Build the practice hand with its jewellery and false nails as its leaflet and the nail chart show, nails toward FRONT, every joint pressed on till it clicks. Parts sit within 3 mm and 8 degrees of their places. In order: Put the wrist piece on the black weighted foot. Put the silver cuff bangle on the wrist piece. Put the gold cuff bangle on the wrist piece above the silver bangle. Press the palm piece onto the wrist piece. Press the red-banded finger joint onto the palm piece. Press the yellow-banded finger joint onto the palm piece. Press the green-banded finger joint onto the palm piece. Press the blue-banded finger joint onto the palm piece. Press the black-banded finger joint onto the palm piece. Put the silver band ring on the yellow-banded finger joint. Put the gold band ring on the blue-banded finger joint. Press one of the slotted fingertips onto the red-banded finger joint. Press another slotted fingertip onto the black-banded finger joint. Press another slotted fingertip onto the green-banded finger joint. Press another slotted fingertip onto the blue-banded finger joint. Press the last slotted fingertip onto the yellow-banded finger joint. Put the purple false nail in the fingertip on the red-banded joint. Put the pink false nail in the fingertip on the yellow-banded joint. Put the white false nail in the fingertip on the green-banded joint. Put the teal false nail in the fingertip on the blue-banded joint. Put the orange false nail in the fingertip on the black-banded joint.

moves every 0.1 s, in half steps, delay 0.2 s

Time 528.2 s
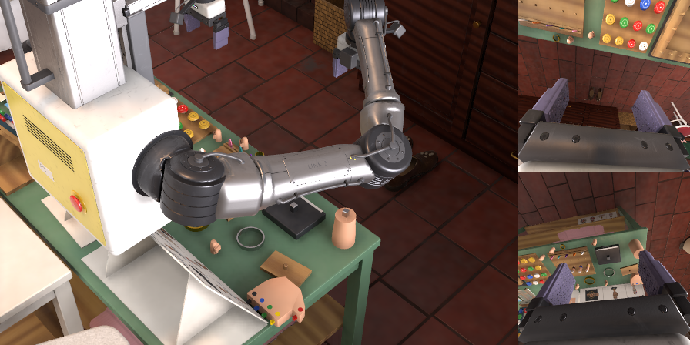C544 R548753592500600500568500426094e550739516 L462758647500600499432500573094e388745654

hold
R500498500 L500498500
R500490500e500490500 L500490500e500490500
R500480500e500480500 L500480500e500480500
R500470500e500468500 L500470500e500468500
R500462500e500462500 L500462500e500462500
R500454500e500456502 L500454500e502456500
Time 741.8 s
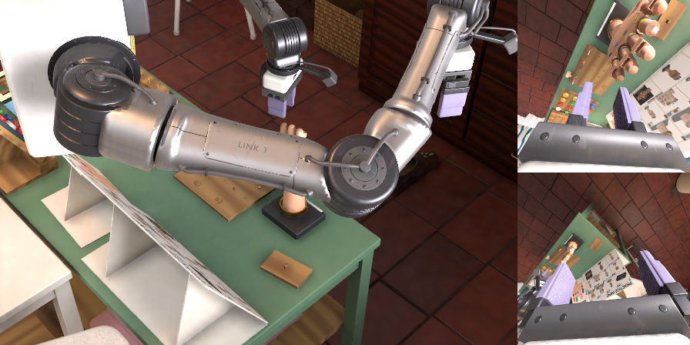C544 R569693505500600500514500401094e528680442 L504759579495600502467500406033e465699647

L475558551501438506500
L475562553501436506500
L473564553499434506500
L473562553499434506500
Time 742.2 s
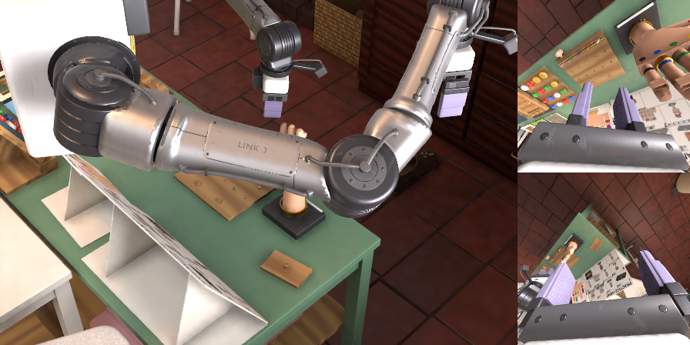C544 R569693505500600500514500401094e528680442 L498771590491600499513500401033e454701651

L475562553499434506500
L475564553497434506500
L475564551496436504500
L475562553496436504500
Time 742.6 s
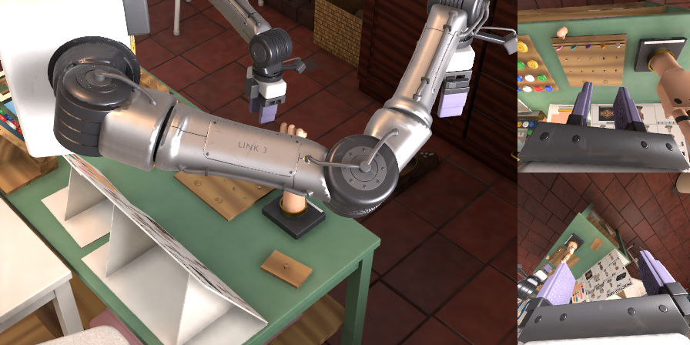C544 R569693505500600500514500401094e528680442 L493785600488599491559500419033e445703654

L477560551494434505500
L477560551494434505500
L477562553494434503500
L477564553494434501500
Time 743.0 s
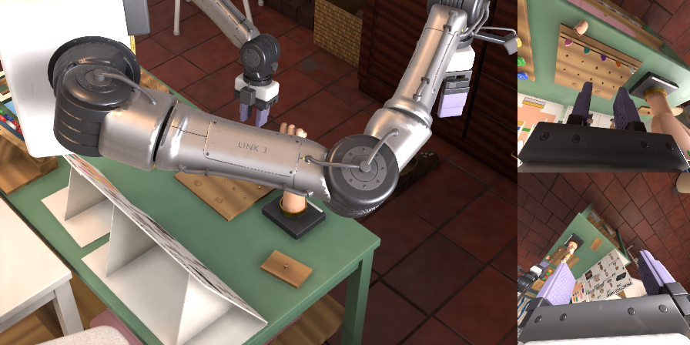C544 R569693505500600500514500401094e528680442 L488798611490598483590501456033e437704655

L479560552494436501500
L479556548496440500500
L484548540496452500500
L487542529496464498500
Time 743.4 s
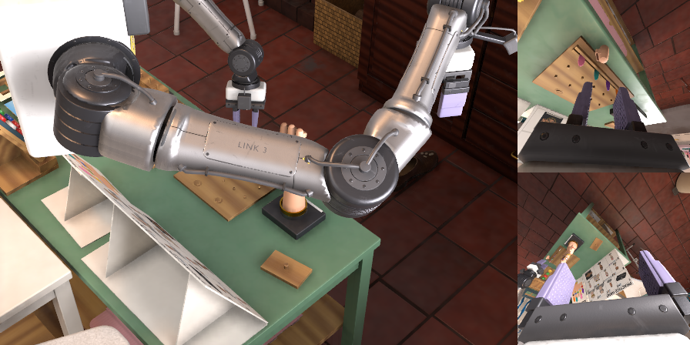C544 R569693505500600500514500401094e528680442 L484811622500597476600501502033e431707654

L494536517498480498500
L497530506500492500500
L500518500
hold
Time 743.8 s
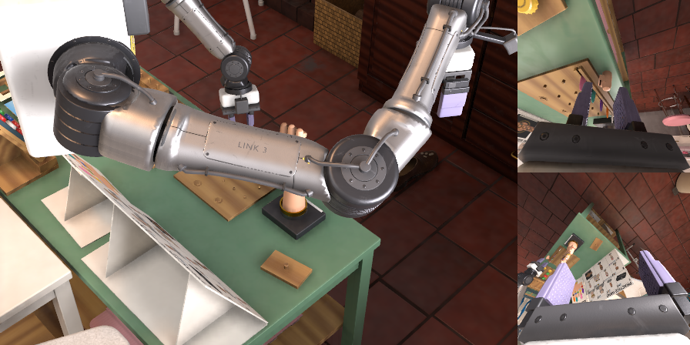C544 R569693505500600500514500401094e528680442 L482819626504597474598501519033e429711652

L500500502
L500500502
hold
L500502500
L504516498
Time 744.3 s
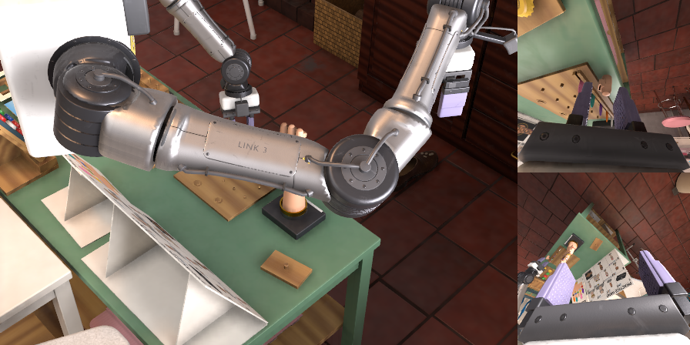C544 R569693505500600500514500401094e528680442 L482820626504597474598501519033e429712652

L506532497
L504540498
L500534500
L500520500
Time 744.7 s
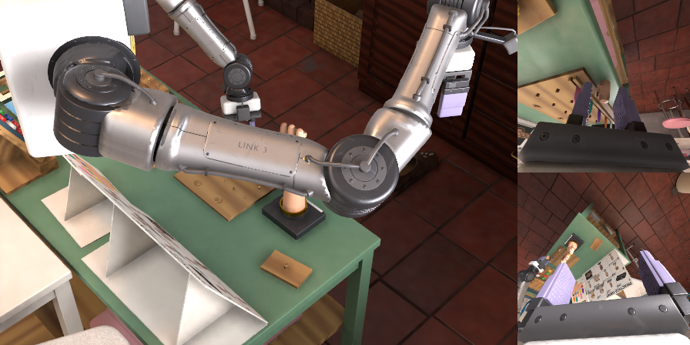C544 R569693505500600500514500401094e528680442 L483825626504597474598501519033e431716648

Le508500499
hold
L500502500502502498466
hold
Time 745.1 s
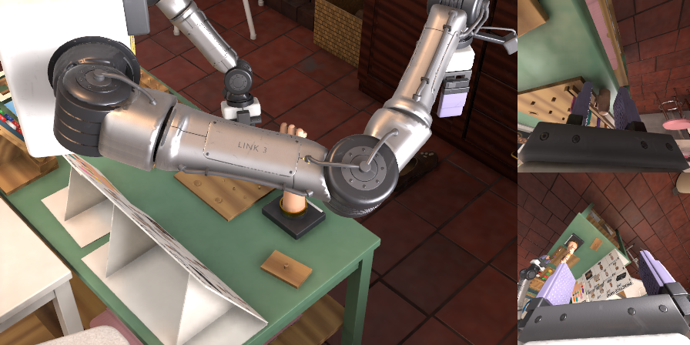C544 R569693505500600500514500401094e528680442 L483827626504597474598501519033e432717647

L500502500500500500500
hold
hold
hold
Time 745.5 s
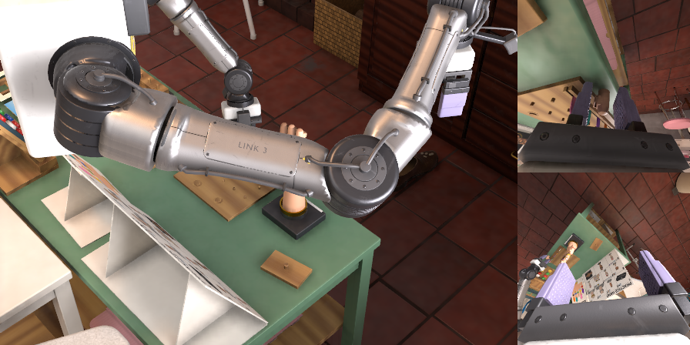C544 R569693505500600500514500401094e528680442 L483828626504597474598501519025e432717647

hold
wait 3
L500488500
L500474498500502500500
L503468492500508500500
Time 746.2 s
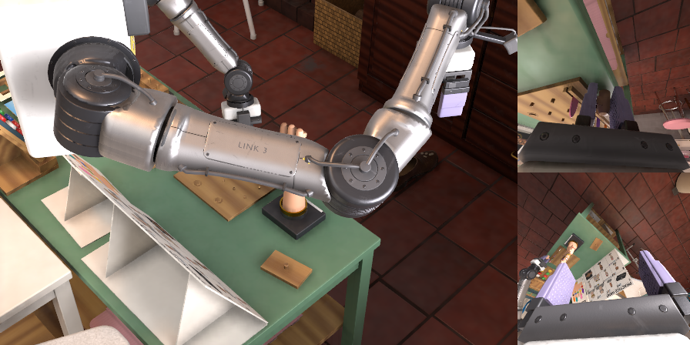C544 R569693505500600500514500401094e528680442 L483828626504597474598501519021e432717648

L508466483500516500500
L517456466500532500500
L524440455500544500500
L529428443500556500500
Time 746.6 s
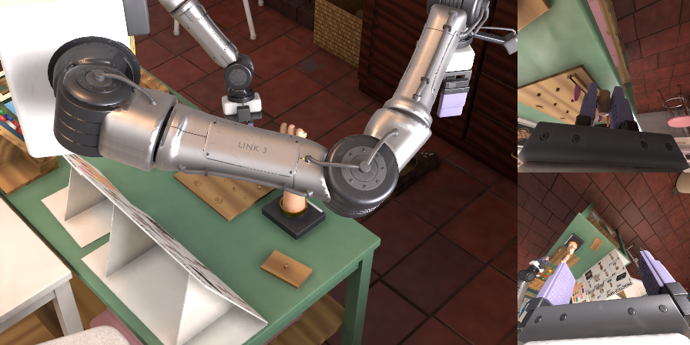C544 R569693505500600500514500401094e528680442 L484821623502597474599500510021e433712651

L528420437498562500500
L530416435498566502500
L530414437500566502500
L534414434500566500500
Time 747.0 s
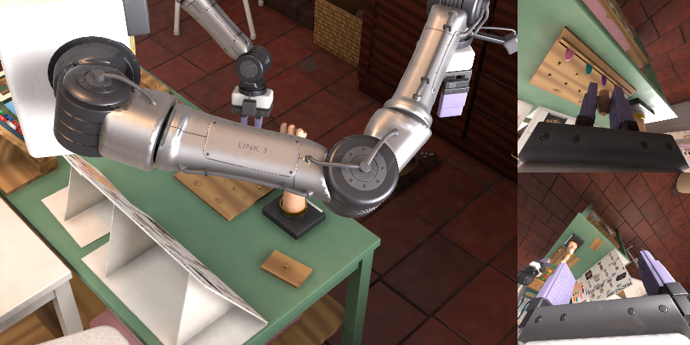C544 R569693505500600500514500401094e528680442 L489805611492597476595500469021e439707653

L532414435498566500500
L532414435498566502500
L534416436500566502500
L534416436500566500500e570486477
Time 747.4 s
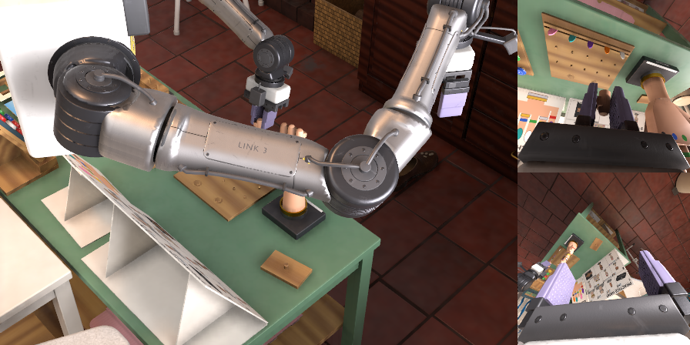C544 R569693505500600500514500401094e528680442 L496786598481597482569500428021e449705651

L534416436500566500500
L534416438500566500500
L534420436498564502500
L534432438500564502500
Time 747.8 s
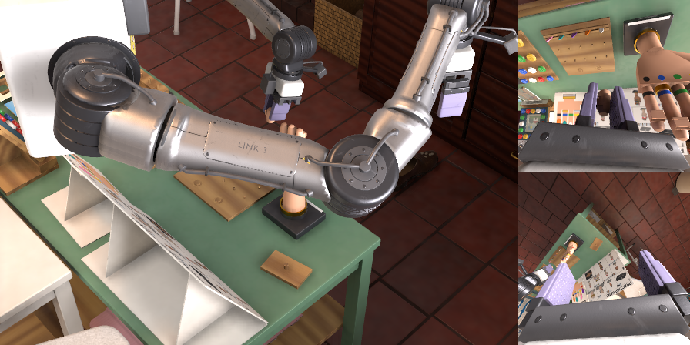C544 R569693505500600500514500401094e528680442 L503768585475597494526500404021e464702646

L536450438500566500500
L536466436500566500500
L536476434500564500500
L536486438500562500500
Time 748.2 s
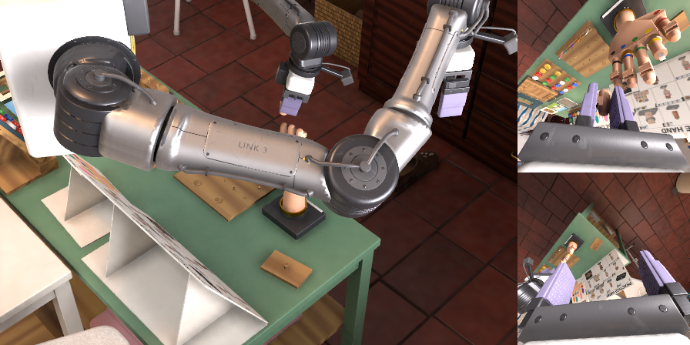C544 R569693505500600500514500401094e528680442 L511755572475597506478500402021e480700635

L533496443500558500500
L528510453500548500500
L521522464500538498500
L512532479498524498500
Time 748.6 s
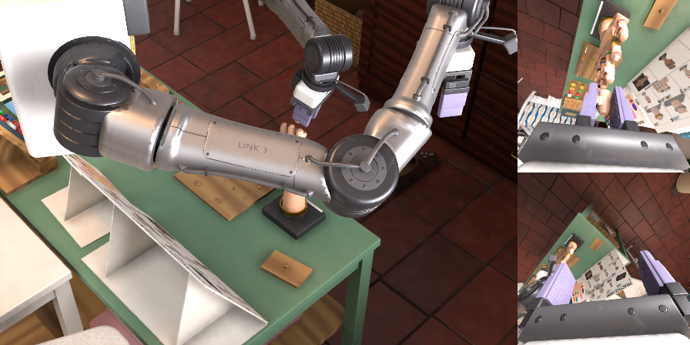C544 R569693505500600500514500401094e528680442 L518753560479596517438500421021e491699622

L505538489498512500500
L502538498
L502532500
L500520500
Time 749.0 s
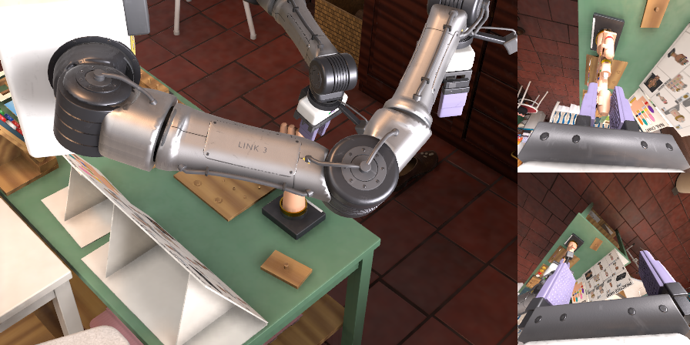C544 R569693505500600500514500401094e528680442 L521760556482597519427500432021e493702618

hold
hold
hold
L502502502502498498500
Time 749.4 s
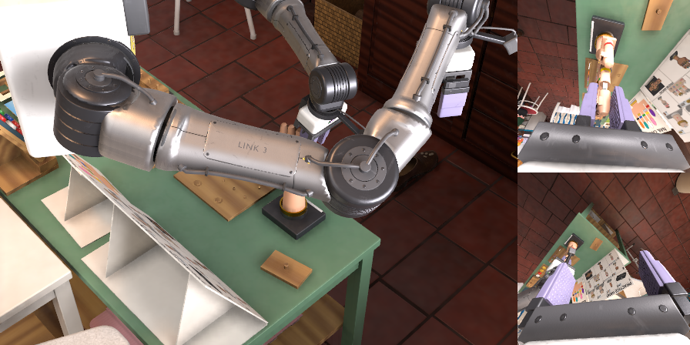C544 R569693505500600500514500401094e528680442 L521763556482597519427500432021e492703617

L502506500502496498500
L500510500
L500510500500498500500
L500508500
L500508500
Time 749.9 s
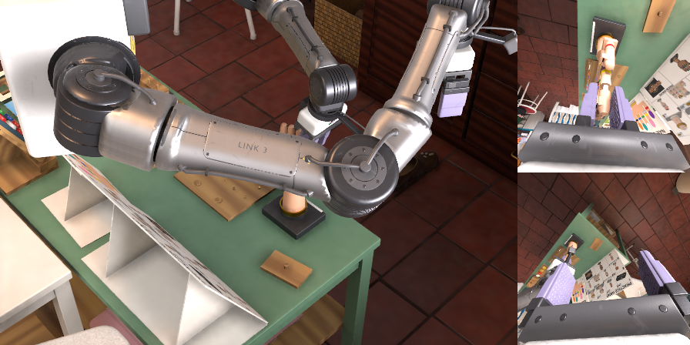C544 R569693505500600500514500401094e528680442 L521765556483597519428501430021e492704617

L500506500
hold
hold
L500504500
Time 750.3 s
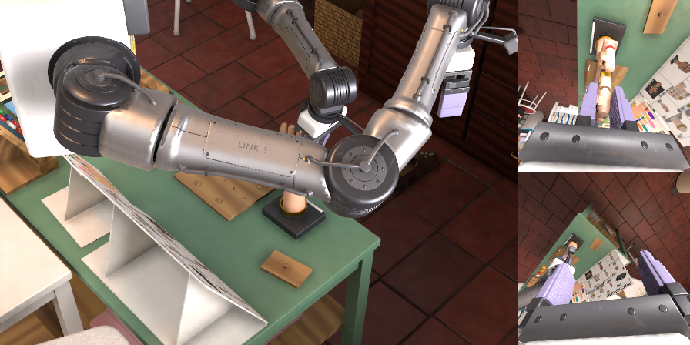C544 R569693505500600500514500401094e528680442 L521766556482597519428501430021e492704617

L500508500
L500512500
L500514500
L498518500
L498520500
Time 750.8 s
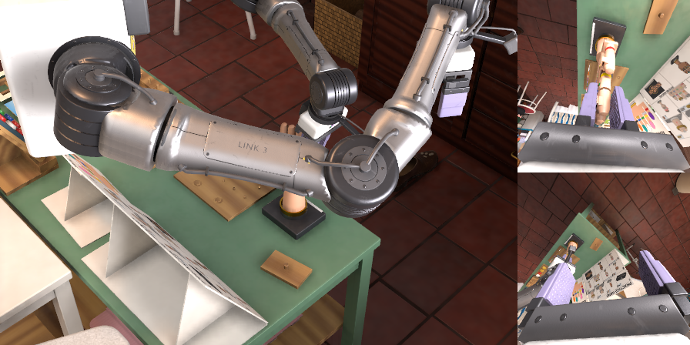C544 R569693505500600500514500401094e528680442 L521767555482596519428501430021e492704616

L498516500
hold
L496512500500500498500
L498508500
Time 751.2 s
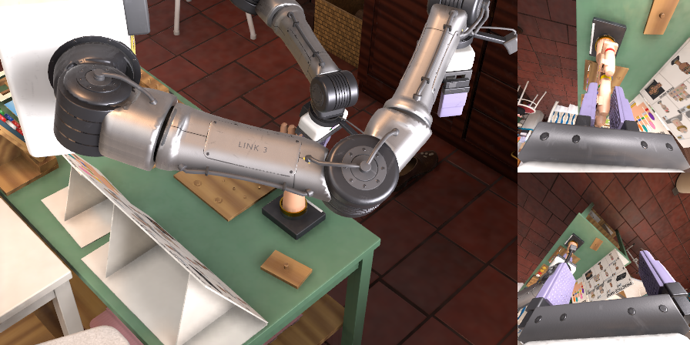C544 R570693505500600500514500401094e528680442 L521767555482596520428501430021e492705616

L498506500
L500504500
hold
hold
L500500500500500500500
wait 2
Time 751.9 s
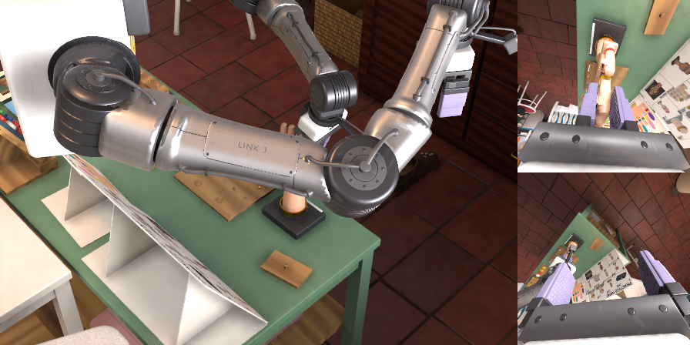C544 R569693505500600500514500401094e528680442 L521767555482596520428501430021e492705616

hold
L500500500500500500514
L500500500500500500513
hold
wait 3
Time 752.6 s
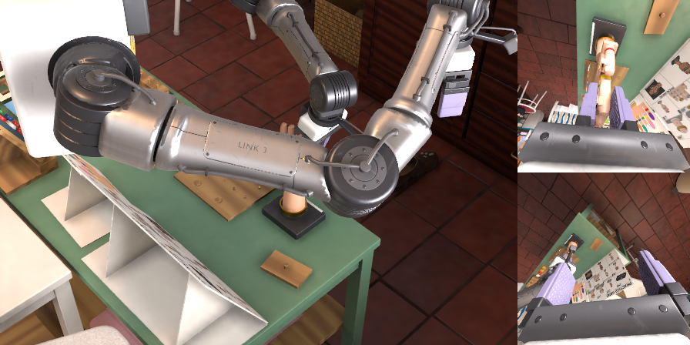C544 R569693505500600500514500401094e528680442 L521767555482596520428501430027e492705616

hold
hold
L500476500500500498500
L500452502500498498486
L497448508498486498500
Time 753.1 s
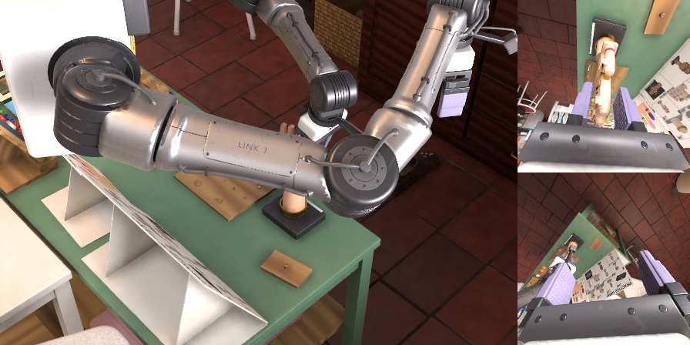C544 R569693505500600500514500401094e528680442 L521767555482596520428501430034e492704616

L489458515496470496500
L480472526495452494500
L477480532495440492500
L477488534495434490500
